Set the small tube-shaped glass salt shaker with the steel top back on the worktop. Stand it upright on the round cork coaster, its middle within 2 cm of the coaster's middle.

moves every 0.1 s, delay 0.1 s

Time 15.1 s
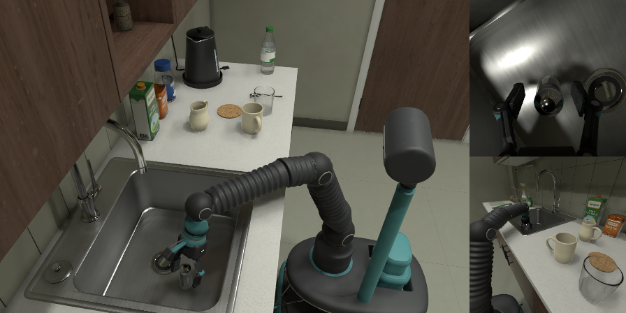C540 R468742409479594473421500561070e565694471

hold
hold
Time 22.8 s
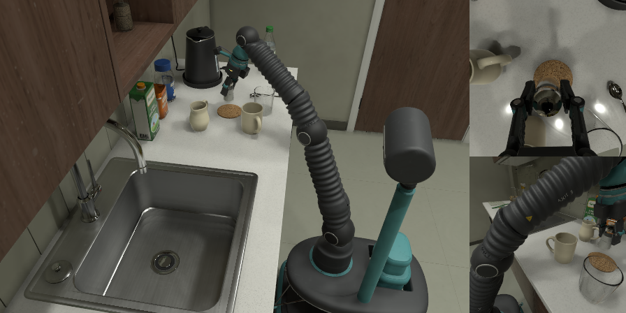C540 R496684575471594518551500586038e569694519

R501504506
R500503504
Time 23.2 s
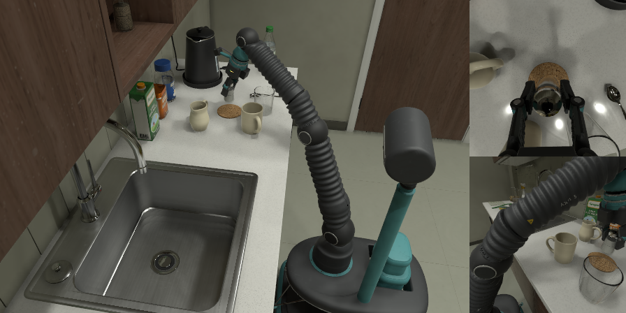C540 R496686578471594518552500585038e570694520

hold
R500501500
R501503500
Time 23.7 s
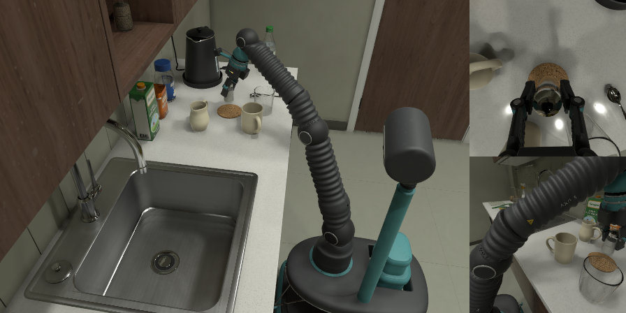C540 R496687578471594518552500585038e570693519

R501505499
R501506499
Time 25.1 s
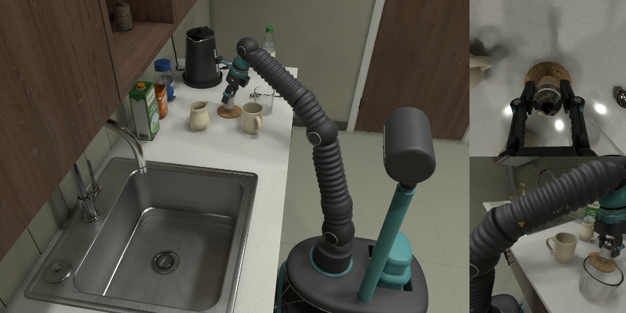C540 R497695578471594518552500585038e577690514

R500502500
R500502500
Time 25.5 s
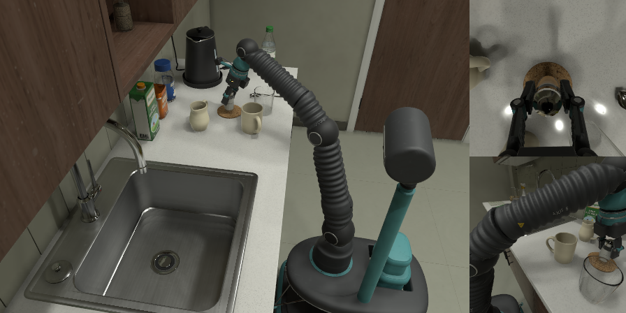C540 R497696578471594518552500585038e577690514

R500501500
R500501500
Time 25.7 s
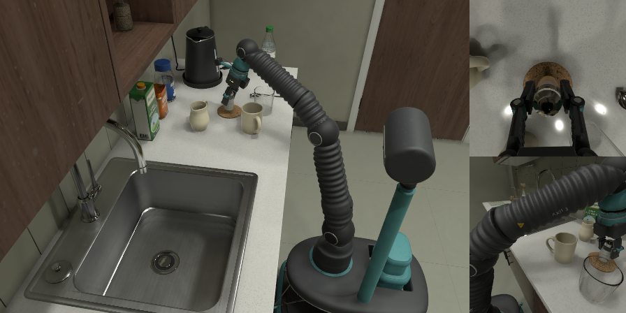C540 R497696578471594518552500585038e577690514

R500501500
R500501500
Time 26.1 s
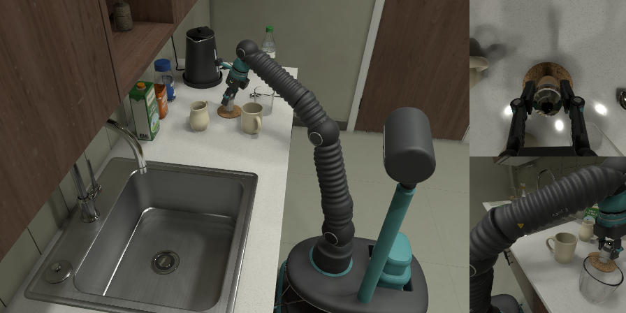C540 R496697578471594518552500585038e578690513

R501502500
hold
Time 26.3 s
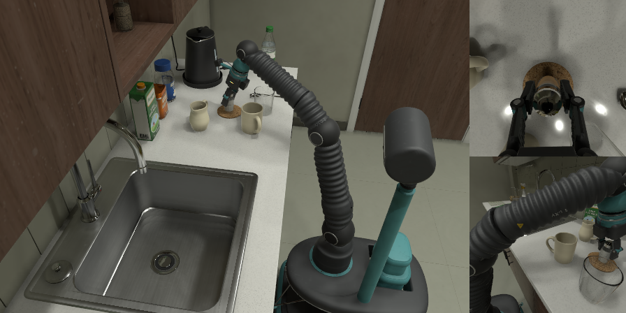C540 R496697578471594518552500585038e578690513

R500501500
R500500500
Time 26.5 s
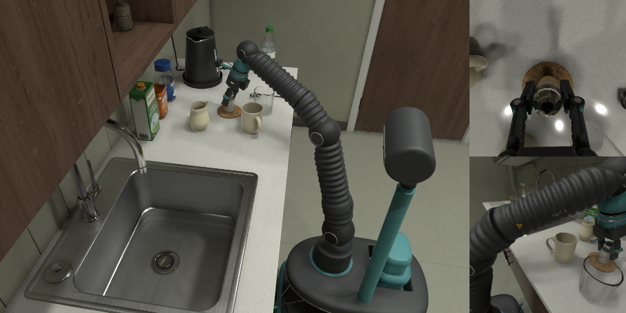C540 R497698578471594518552500585038e578689513

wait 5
R500500500500501500537
hold
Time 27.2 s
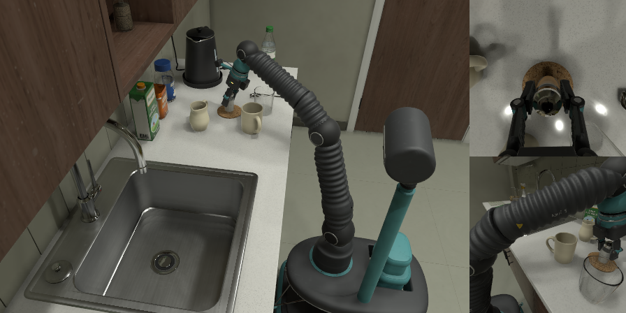C540 R497698578471594518552500585038e578690513

hold
hold
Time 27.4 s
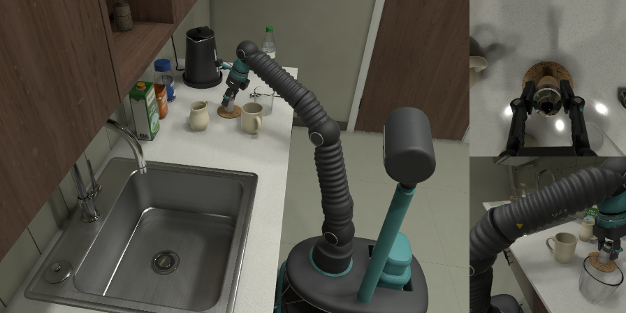C540 R497698578471594518553500585038e578690513

hold
hold
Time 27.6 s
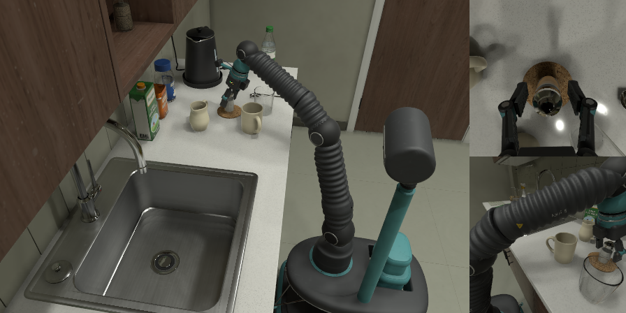C540 R497698578471594518553500585070e578690513

hold
hold
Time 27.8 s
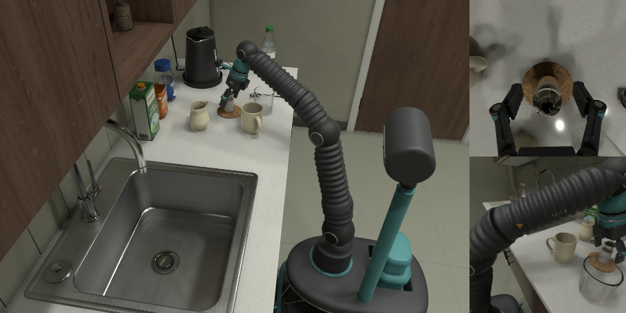C540 R497698578471594518553500585075e578690513

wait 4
R500499500
R501497499
R502495499
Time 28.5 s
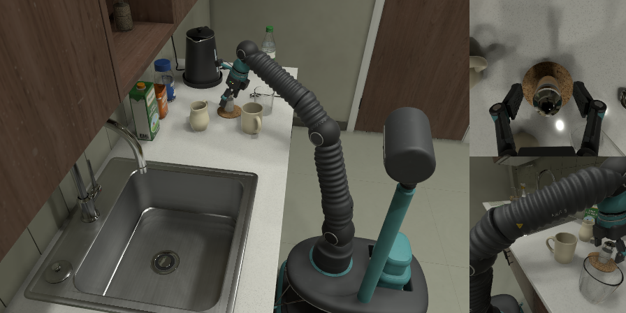C540 R497697578471594518553500585075e578690513

R503492498
R504489498
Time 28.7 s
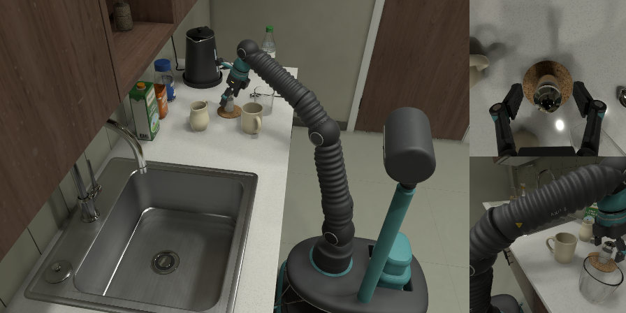C540 R497696578471594518553500585075e578690513

R505486497
R506484496
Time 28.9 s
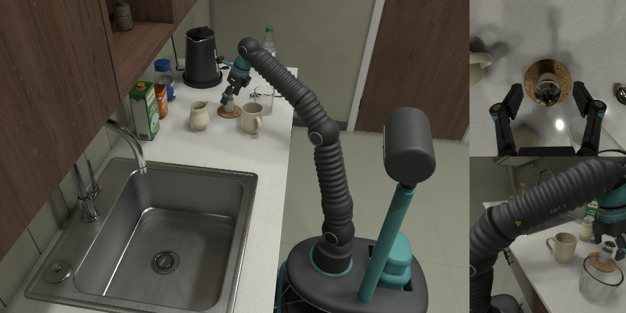C540 R498694577471594518553500585075e578690513

R507483495
R508482495
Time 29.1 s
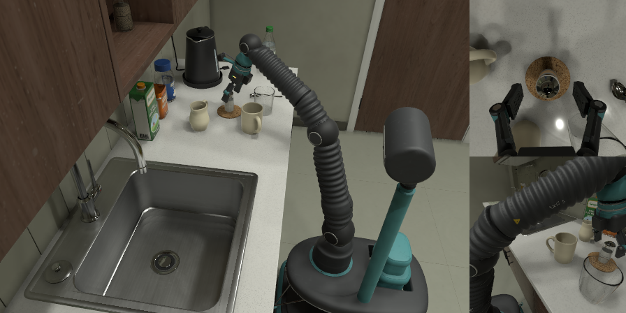C540 R499690576471594518553500585075e577690514

R508482494
R508483494500500500521
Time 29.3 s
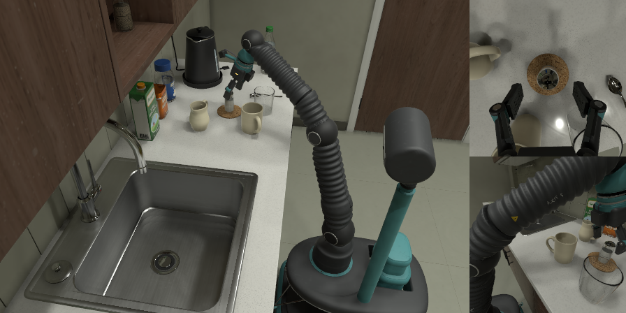C540 R501687576471594518553500585075e576690515

R509483493
R510484493
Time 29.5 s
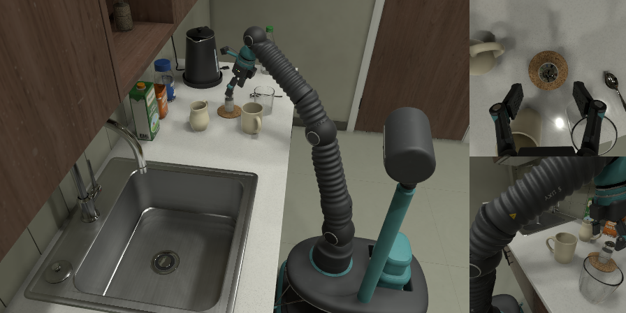C540 R503683574471594518553500585075e576691515

R510485492
R509487493
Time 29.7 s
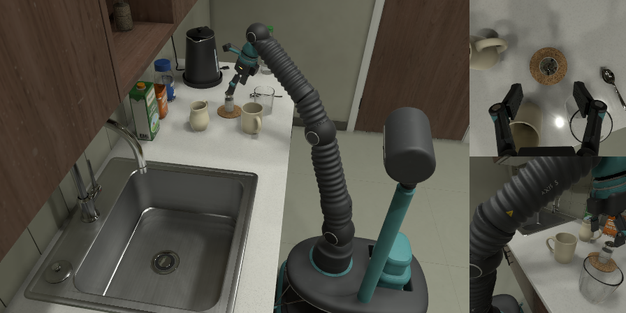C540 R505679572471594518553500585080e575691516

R509489493
R508491494
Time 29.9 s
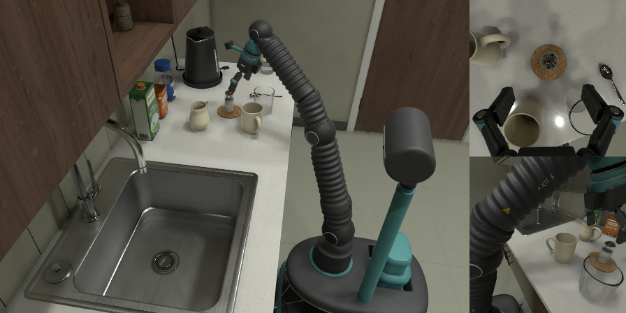C540 R507676571471594518553500585096e575691516

R507492494
R505495496
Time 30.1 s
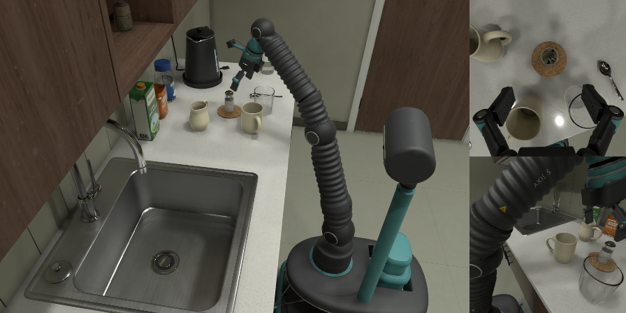C540 R509675569471594518553500585096e575691516

R503496497
R502497498
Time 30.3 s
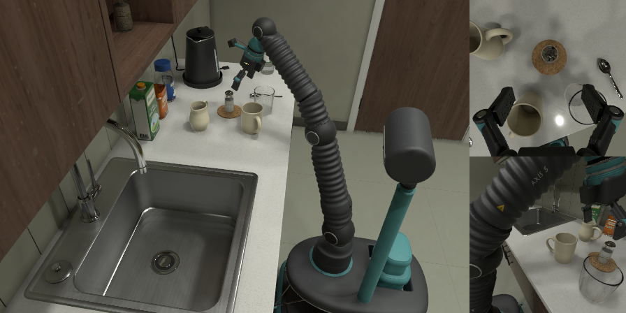C540 R509674569471594518553500585096e575691516

hold
hold
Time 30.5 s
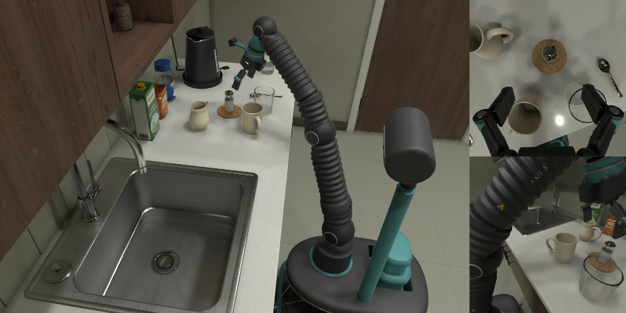C540 R510673568471594518553500585096e575691516

hold
hold
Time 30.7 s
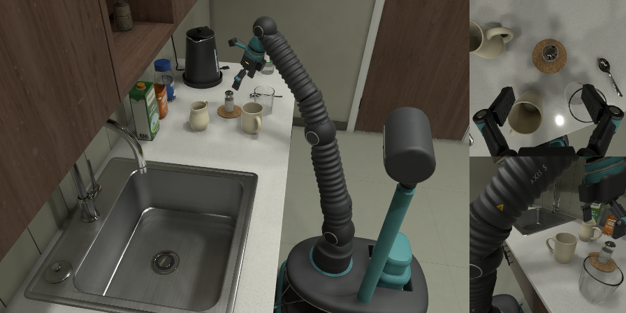C540 R510673568471594518553500585096e575691516

hold
hold
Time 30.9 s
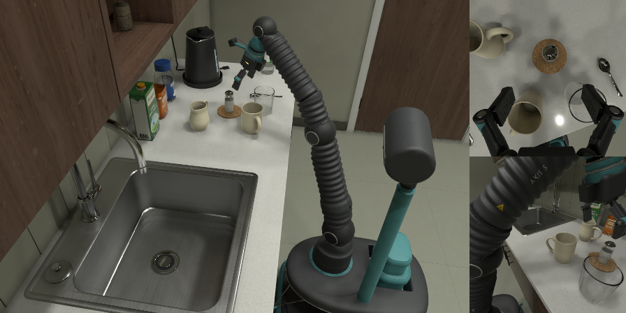C540 R510673568471594518553500585096e575691516

hold
hold
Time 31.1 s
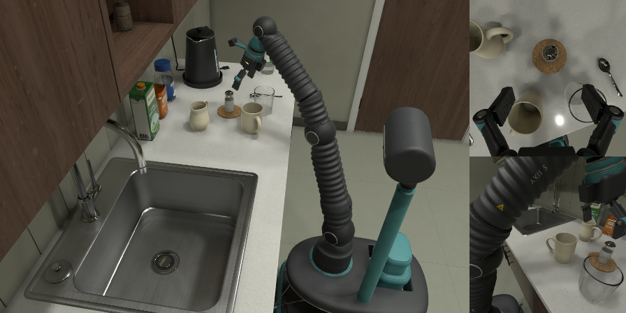C540 R510673568471594518553500585096e575691516

done
